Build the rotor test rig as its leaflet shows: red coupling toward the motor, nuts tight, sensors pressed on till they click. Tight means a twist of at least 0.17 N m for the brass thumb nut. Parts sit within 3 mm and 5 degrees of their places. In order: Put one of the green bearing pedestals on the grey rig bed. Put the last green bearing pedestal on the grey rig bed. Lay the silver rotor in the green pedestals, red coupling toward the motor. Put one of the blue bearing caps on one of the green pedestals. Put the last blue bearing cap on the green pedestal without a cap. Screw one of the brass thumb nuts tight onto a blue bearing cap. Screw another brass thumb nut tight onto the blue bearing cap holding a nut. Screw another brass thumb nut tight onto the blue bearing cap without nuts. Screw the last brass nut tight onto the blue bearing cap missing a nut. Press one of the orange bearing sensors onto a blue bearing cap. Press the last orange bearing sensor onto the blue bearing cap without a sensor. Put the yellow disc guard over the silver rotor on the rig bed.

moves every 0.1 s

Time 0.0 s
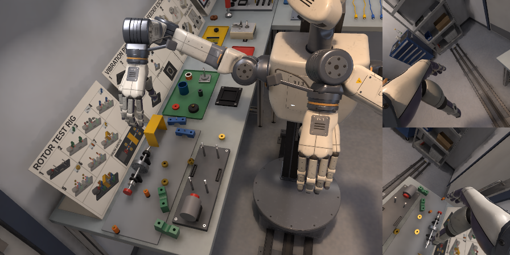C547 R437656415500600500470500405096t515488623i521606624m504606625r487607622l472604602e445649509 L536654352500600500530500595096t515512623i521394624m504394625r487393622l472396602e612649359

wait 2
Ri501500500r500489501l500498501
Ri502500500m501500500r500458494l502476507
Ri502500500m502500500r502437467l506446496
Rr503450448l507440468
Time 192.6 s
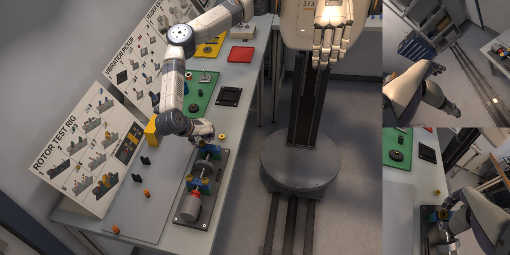C547 R471715429500600500576500565030t515524624i524569625m506569626r490540566l478539560e463647486 L554618410500600500530500595096t515512623i521394624m504394625r487393622l472396602e631613416

R500502500500502500500t500504500i500495500m500494500
R499502500500504500500t500503500i500495500m500494499
R499501500500507500500t500503500i500495500m500494500
R500501500500511500500t500504500i500495500m500495500
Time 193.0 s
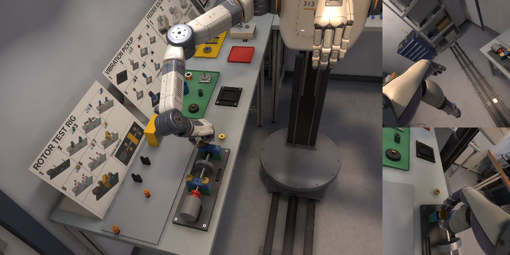C547 R471716429500600500579500561020t515528624i524563626m506562625r490540566l478539560e463648487 L554618410500600500530500595096t515512623i521394624m504394625r487393622l472396602e631613416

R500500500500519500500i500498499m500499499
R500500500500529500500t502512497i499495498m500496497r500500498l501500498
R499501500500543500500t503520493i498491496m500492495r500500497e483499534
R499501501500555500500t504522492i498490496m500491496r500500497l501501497
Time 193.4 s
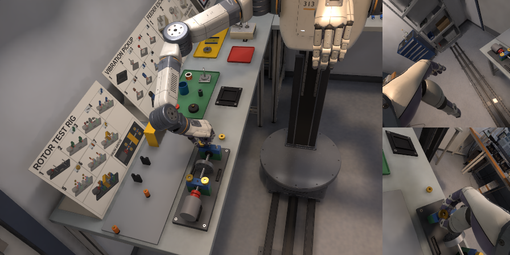C547 R471716429500600501596500526016t514530624i524562625m506560624r490540564l479539558e458648495 L554619409500600500530500595096t515512623i521394624m504394625r487393622l472396602e631614416

R500500501499563500500t504522492i498488496m499491496r500500497e479494559
R500499501499563500500t504521493r500500497l501500498
R500499501499559499500t505521493m499491497r500500497l500500498
R501500501499553499500r500500497l500500498e492488543
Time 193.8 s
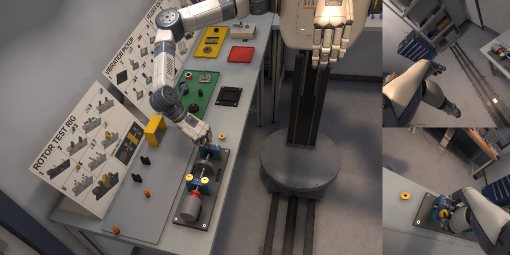C547 R470716429500600501584501445015t513531624i524562625m505560624r490540561l479540555e452646517 L554618410500600500530500595096t515512623i521394624m504394625r487393622l472396602e631613416

R501500501499547500500
R501500501499540500500r500501497l500501498
R501500501500536500500
R501500501500534500500
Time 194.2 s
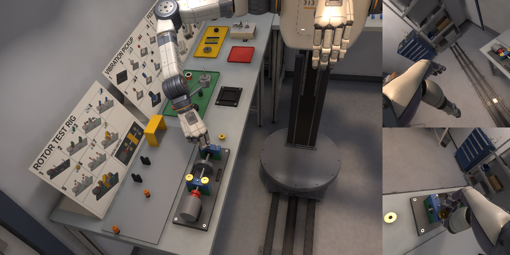C547 R470716429500600501539500408015t513531624i524562625m505559625r490541558l479541553e450642527 L554619409500600500530500595096t515512623i521394624m504394625r487393622l472396602e631613416

R502500501500533500500t506521493i497488496r499501499l500501498
R502500501500532500500e499496502
R502500501500532500500
R502500500500533501500i498487496r500502499
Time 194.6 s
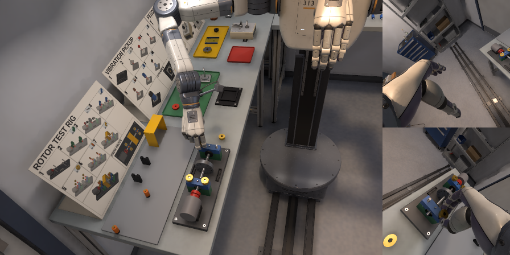C547 R470716429501600500495500400015t514531624i524562625m505559625r490542557l478542551e450641529 L554619409500600500530500595096t515512623i521394624m504394625r487393622l472396602e631613416

R502500500500537501500
R502500500500543501500e501502477
R502501500500548500500
R502501499501555500500
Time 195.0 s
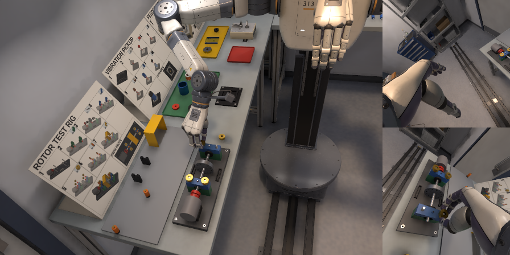C547 R470716429501600499442500419015t514531624i524562625m505559625r490543556l478542551e451642522 L554619410500600500531500595096t515512623i521394624m504394625r487393622l472396602e631614416

R502501499501560500500e510503446
R502501499501564501500
R502500498501564501500e519505441
R502501498502564501500
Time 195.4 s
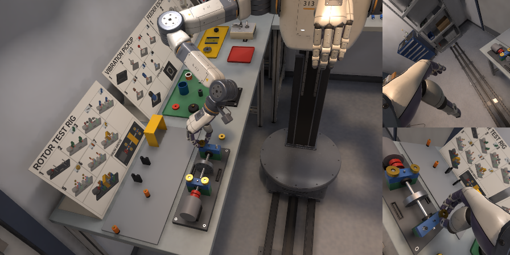C547 R470716429501600499400501491015t514531624i524562625m505559625r490543556l478542551e455644501 L554618410500600500530500595096t515512623i521394624m504394625r487393622l472396602e631613416

R501500498502562500500
R501500499501554500500e518509466
R501501499501545500500e515499473
R501500499501526500500
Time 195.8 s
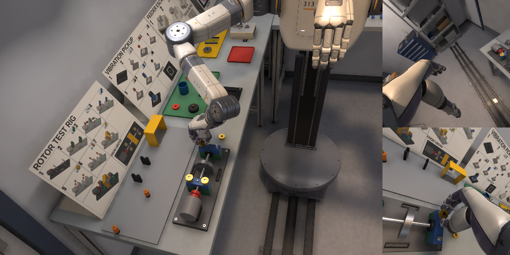C547 R470716429500600499421500562015t515531624i524562626m505559625r490543556l478542551e462647487 L554618410500600500530500595096t515512623i521394624m504394625r487393622l472396602e631613416

hold
hold
R500500499500500500500
hold
Ri497486495
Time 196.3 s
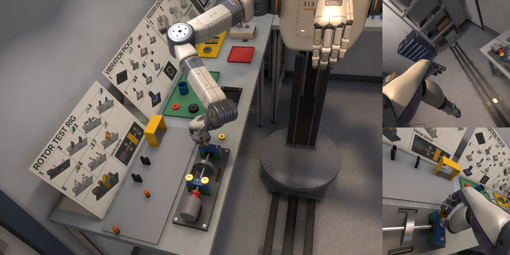C547 R471716429500600500427500569015t515531624i524562626m505559625r490543556l478542551e463646486 L554618410500600500530500595096t515512623i521394624m504394625r487393622l472396602e631614416

R500500499500499500500t502511497i498493498m500496498
R500498499500498500500t500499500i501500500m500499500
R500495499500492500500t500498500i501502500m500502500
R500493499500482500500t500496500i500504500m500504500
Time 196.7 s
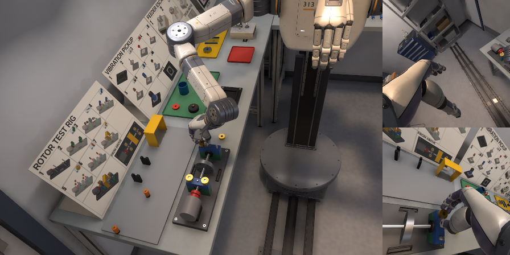C547 R470715429500600500423500563019t515529624i525565626m505562625r490543556l478542551e463646486 L554618410500600500530500595096t515512623i521394624m504394625r487393622l472396602e631614416

R500493499500468500500t500493500i499507500m500510500r500499502l500499501
R500496500500455500500t500494500m501510499r500497503l501497503e487487523
R500498501500445500500m501507500r500499505l501498505e484486533
R500499501500442500500t500499500i500501499m501502500r500499503
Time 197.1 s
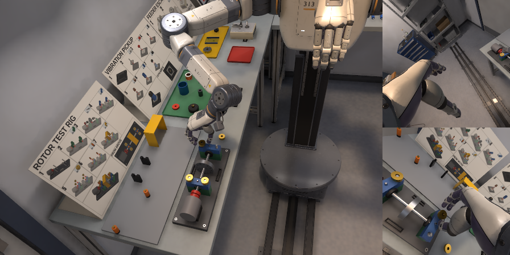C547 R471713429500600500400500504034t515523624i524571626m506572625r490541560l479539555e458641495 L554618409500600500530500595096t515512623i521394624m504394625r487393622l472396602e631614416

R500500501500440500500r500500502l500500502
R499500500500441500500m500499500r500501503l500500502e484496552
R499500500499440500500r500501504
R500500500499441500500
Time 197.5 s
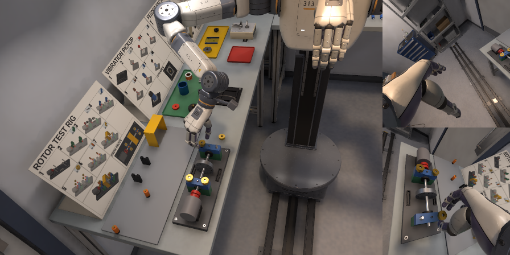C547 R471713429500600501429501429033t514523624i524571625m506571625r490542564l478539557e452639514 L554618410500600500530500595096t515512623i521394624m504394625r487393622l472396602e631613416

R500500501499445500500r500500502l500500502e494498544 Le500501500
R499500501499453499500i500499500r500499501
R499500500499458499500e499494520 Le501500500
R499500500500462499500l501500501
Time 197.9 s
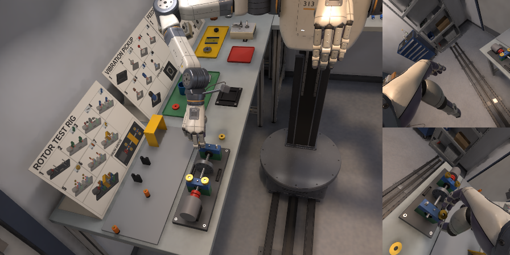C547 R471713429500600501487501401033t514523624i524570625m506571625r490541565l478539559e450639528 L554618410500600500530500595096t515512623i521394624m504394625r487393622l472396602e631614416

R499499499499465499500r500499501
R499500499500468499500
R498500499500468500500
R499500499500467500500e500509493 Le500500500
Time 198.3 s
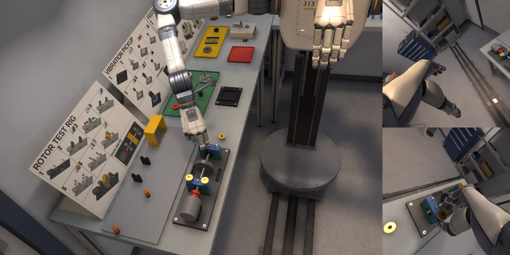C547 R470713429500600501532501405033t514523624i524570625m506571625r490540566l479539559e450638528 L554618410500600500530500595096t515512623i521394624m504394625r487393622l472396602e631613416

R500500500499465500500e500516491 Le500500500
R500500500499463500500e501519487 Le501500500
R500500500500457500500
R500500500500448500500
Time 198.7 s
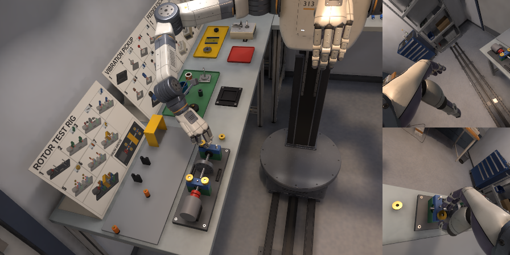C547 R470713429500600500577501436033t514523624i524570625m506571625r490540566l479539559e451644522 L554618410500600500530500595096t515512623i521394624m504394625r487393622l472396602e631613416

R501500499500442500500
R501501499500441500500
R501501499501441500500
R500502500501440501500e521500444
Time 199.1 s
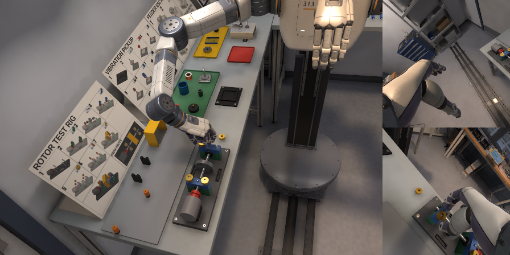C547 R471713429501600499599499512033t514523624i524570625m506571625r490540566l479539559e455648503 L554618409500600500530500595096t515512623i521394624m504394625r487393622l472396602e631613416

R500504500501445501500
R499505500501451501500e520497461
R499505500501467501500e514499476
Re507497488
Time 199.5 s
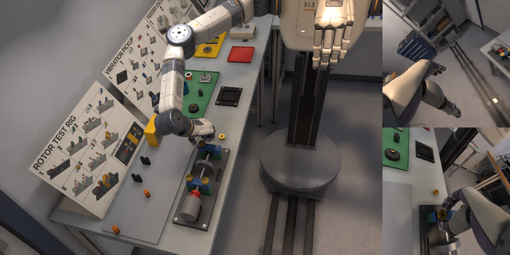C547 R471715429501600500577499564033t514523624i524570625m506571625r490540566l479539559e462648487 L554618409500600500530500595096t515512623i521394624m504394625r487393622l472396602e631614417

hold
R499500501500499501500
hold
hold
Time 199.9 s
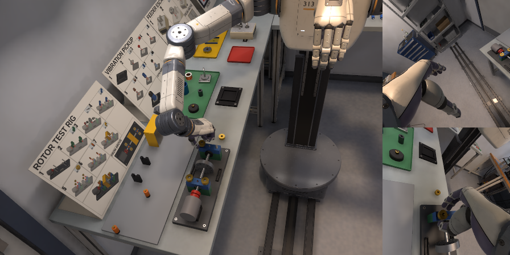C547 R471715429500600500576500565033t514523624i524570625m506571625r490540566l479539559e463647486 L554618410500600500530500595096t515512623i521394624m504394625r487393622l472396602e631613416

R499501500t501504500i500496500m500496500
R499502500500501501500
R500503500500502500500t500504500i500496500m500496500
R500502500500504500500t500503500i500496500m500496500
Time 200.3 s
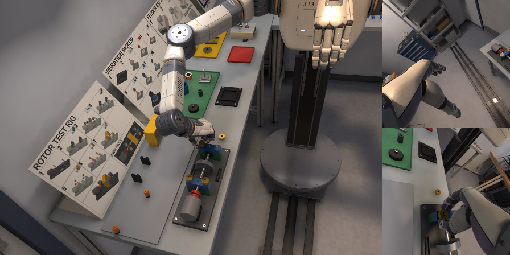C547 R471716429500600500577500564024t515527624i524566625m506566625r490540566l479539559e463648486 L554618410500600500530500595096t515512623i521394624m504394625r487393622l472396602e631613416

R500501500500508500500t500503500m500496500
R500500500500512500500t500503500i500496500m500496500
R500500500500519500500t500499500i500496500m500496500
R500500501500528500500i500498500m500496500
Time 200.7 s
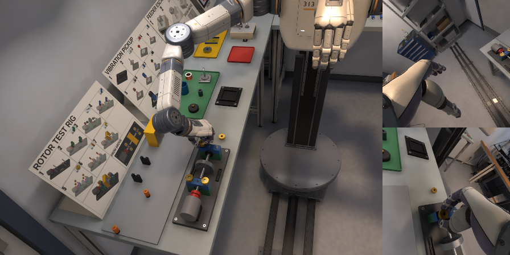C547 R471716429500600500588500547020t514527624i524562625m506562625r490540566l479539559e461648489 L554618409500600500530500595096t515512623i521394624m504394625r487393622l472396602e631613416

R500500501500543500500i500501500m500495500e483499535
R499500500500556500500t501507499i499498499m500499499r500500499
R499500501500562500500t502515496i499494498m500495497r500500497l500500498e480494557
R499500501499564499500t502522493i498489496m499492495
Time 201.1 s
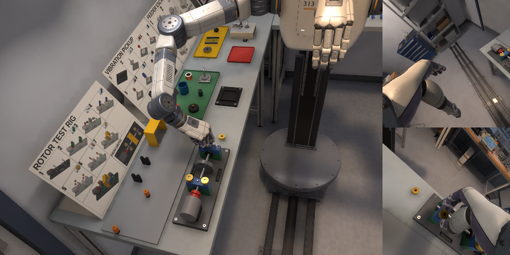C547 R470716429499600501596501474017t513530624i524562625m506561625r490540564l479539558e454648506 L554618409500600500530500595096t515512623i521394624m504394625r487393622l472396602e631613416

R500500501499559499500t504521493i498489496m499490495r500500497l501500497
R500499501499554500500i498489497r500500497e492488544 Le500501501
R500499501499547500500m500490496r500500497l501501497
R501499501499541500500i498488496r500500497
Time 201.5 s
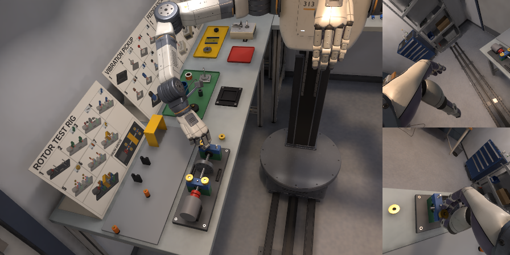C547 R470716429500600501555501417015t513530623i524561625m506560624r490540561l479540555e451644523 L554619409500600500530500595096t515512623i521394624m504394625r487393622l472396602e631613416

R501500501499536500500r500500497l500500498
R501500501499533500500r500501497l500500498
R501500501500532500500e499494506
R502500501500533500500
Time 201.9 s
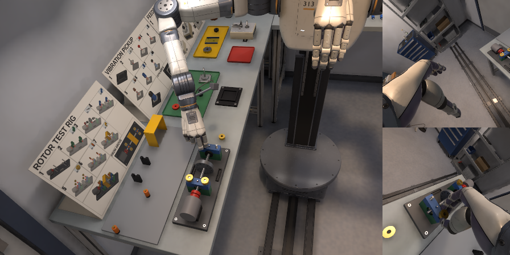C547 R470716429501600501512500401015t513530623i524561625m506560625r490541558l479540553e450642529 L554618409500600500530500595096t515512623i521394624m504394625r487393622l472396602e631613416

R502500501500533501500t506520494r499501498l500501499
R502500501500532501500e499500494
R502500501500537500500
R502500500500543500500r500502499l500501499
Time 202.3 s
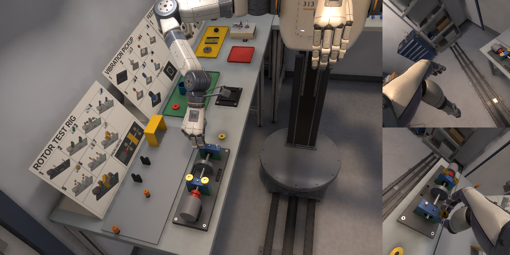C547 R470716429501600500464500407015t513531624i524562625m506560625r490542556l478541552e450641527 L554619409500600500530500595096t515512623i521394624m504394625r487393622l472396602e631613416

R502500500500549500500e503501467
R502500500501554501500
R502500499501560501500
R502500499501564501500e515507441
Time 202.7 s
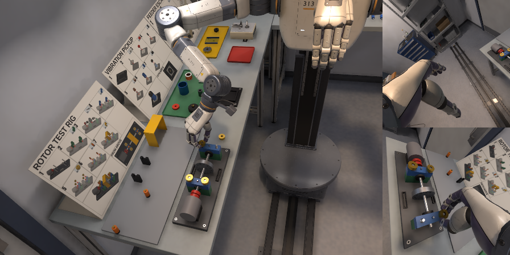C547 R470716429501600499409501458015t514531624i524562625m506560625r490543556l478542551e452643512 L554618410500600500530500595096t515512623i521394624m504394625r487393622l472396602e631613416

R502500499501564501500
R502500499501565500500e521510447
R501500499501564500500
R501500498501556500500e519511464
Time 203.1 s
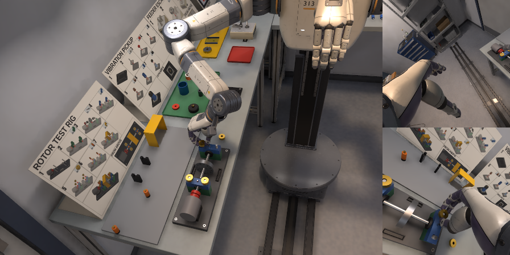C547 R470716429501600499410501543015t514530624i524562625m506560625r490543556l478542551e459647493 L554619410500600500530500595096t515512623i521394624m504394625r487393622l472396602e631613416

R501500498502544500500e515505474
R501500499501526500500
R501500499501510500500
Rt506520493m499492496
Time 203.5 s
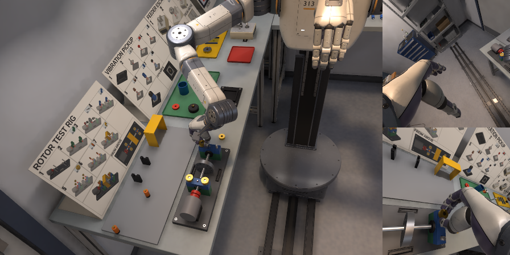C547 R470716429500600500428500569015t514531624i524562625m506560625r490543556l478542551e463648486 L554618410500600500530500595096t515512623i521394624m504394625r487393622l472396602e631613416

hold
hold
R500498499500498501500t502510497i499493498m500496499e500494499
R500496499500495501500t499500500i500499500m501500500e500489498
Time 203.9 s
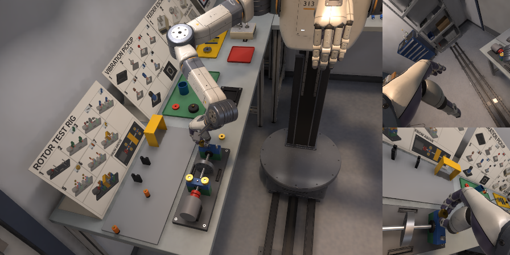C547 R471716429500600500426500568016t515530624i524563625m505560625r490543556l478542551e463647486 L554619410500600500530500595096t515512623i521394624m504394625r487393622l472396602e631613416

R500494499500487500500t499498500i500502500m501502500e497485503
R500492499500477499500t500496500i500504500m500504500e494486509
R500493499500462500500t500493500i500506500m500509500r500499502l500499501e489486518
R500497500500448500500i500506500m500509500r500497503l501497503e484487530
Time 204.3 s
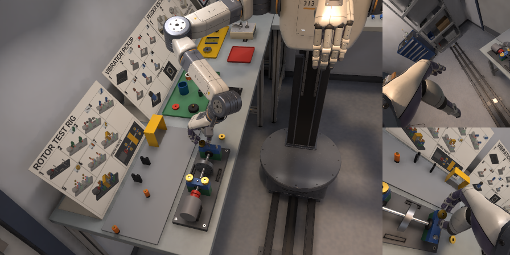C547 R471714429500600500406500534028t515525624i524568626m506567625r490542557l478541552e461642489 L554619409500600500530500595096t515512623i521394624m504394625r487393622l472396602e631613416

R500499501500442500500t500497500m500506500r500499505l501498505
R499499501500442500500i500501500r500499503l500499503
R500500501499441500500r500500502l500500502
R500500500499440500500r500500504l500500502
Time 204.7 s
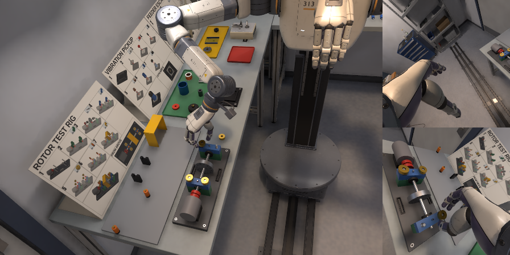C547 R471713429500600500411500454033t514523624i524571626m506571625r490541561l478539556e454639506 L554618410500600500530500595096t515512623i521394624m504394625r487393622l472396602e631613416

R500500500499441500500
R499500501500443500500l501500502
R499500501499449500500r500500502l501500502e496497537 Le500500500
R499500500499455499500
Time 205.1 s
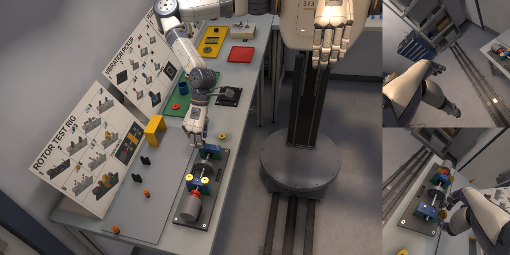C547 R471714429499600501467500406033t514523624i524571626m506571625r490541565l479539558e451640525 L554618410500600500530500595096t515512623i521394624m504394625r487393622l472396602e631613416

R499499499499460499500r500499501l500500502
R498500499500463499500r500499501l500500501
R498500499500466499500
R498500500500468499500
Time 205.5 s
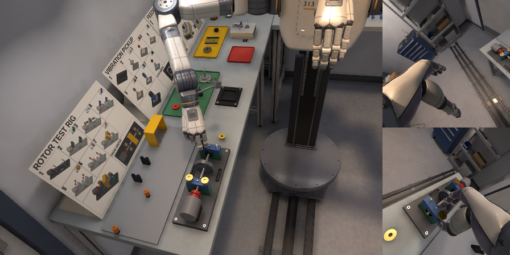C547 R471714429500600501516501401033t514523624i524570626m506571625r490540566l479539560e450639529 L554618410500600500530500595096t515512623i521394624m504394625r487393622l472396602e631613416

R499499500499467500500
R500500500499464500500
R500500499500463500500
R500500499500460500500
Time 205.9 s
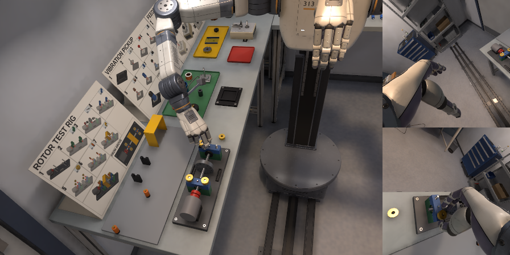C547 R470713429500600501561501420033t514523624i524570626m506571625r490540566l479539560e450640525 L554618410500600500530500595096t515512623i521394624m504394625r487393622l472396602e631613416

R501500499500453500500
R501500500500447500500
R501500500500443500500
R500501500500441500500e515506446
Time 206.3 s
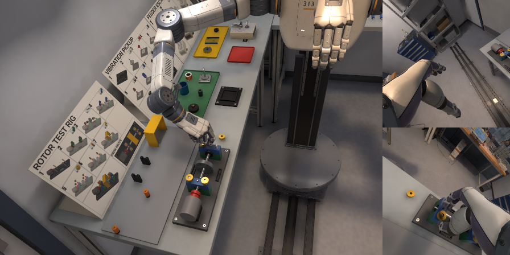C547 R471713429500600499598500481033t514523624i524570626m506571625r490540566l479539560e453644510 L554618410500600500530500595096t515512623i521394624m504394625r487393622l472396602e631613416

R500502499501441500500
R500503499501442501500
R500505500501447501500e522501456
R500505501501458501500
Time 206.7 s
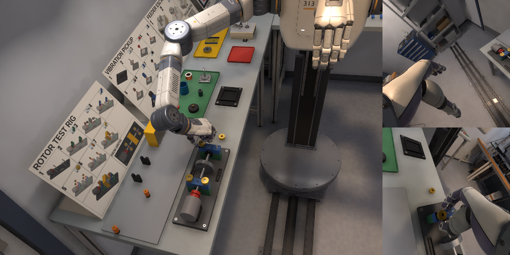C547 R471715429501600500584499554033t514523624i524570626m506571625r490540566l479539560e460646490 L554618409500600500530500595096t515512623i521394624m504394625r487393622l472396602e631613416

R499503500501476501500
hold
hold
hold
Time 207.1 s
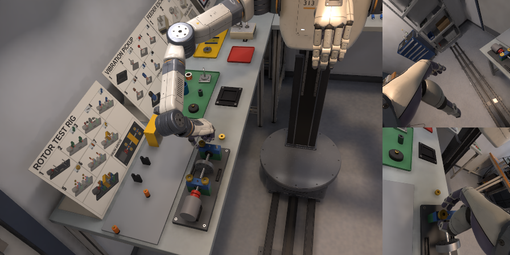C547 R470715429500600500576499565033t514523624i524570626m506571625r490540566l479539560e463646486 L554618410500600500530500595096t515512623i521394624m504394625r487393622l472396602e631613416

R500500500i499498499m500499500
R500501500t501504500i499494499m500496500
R500502500i500495500
R500502500500502500500m500496500
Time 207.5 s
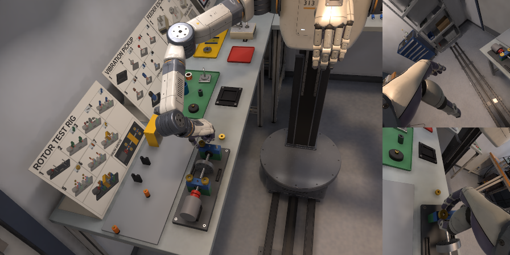C547 R471716429500600500576500565025t515526624i524566625m506568625r490540566l479539560e463646486 L554618409500600500530500595096t515512623i521394624m504394625r487393622l472396602e631613416

R500502500500504500500t500503500i500496500m500495500
R500501500500507500500i500495500
R500500501500511500500t500503500i500495500m500495500
R500500501500519500500t500498500i500501500m500495500
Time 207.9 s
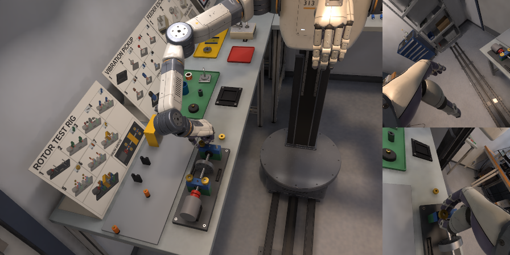C547 R471716429500600500584500555020t514527624i524562626m506562625r490540566l479539560e462647487 L554618409500600500530500595096t515512623i521394624m504394625r487393622l472396602e631613416

R500501500500529500500i500501500m500495500
R499501500499543500500t501501500i500498500m501500500e482498535
R499500501499555500500t501511498i499494499m500497498r500500499l500500499
R499499501499563500500t502519495i498490497m500493496r500500497l501500497e478493556
